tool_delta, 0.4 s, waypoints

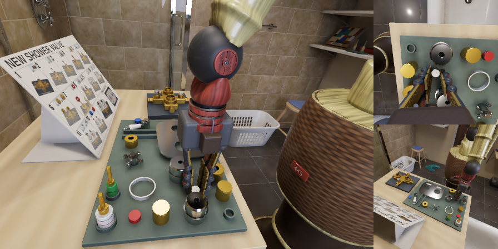R 46 330 294, 0 100 0, -97 0 -22, 20. Camera 372, 4 51 86, 100 -8 0

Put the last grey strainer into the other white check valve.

R495499429500500500495
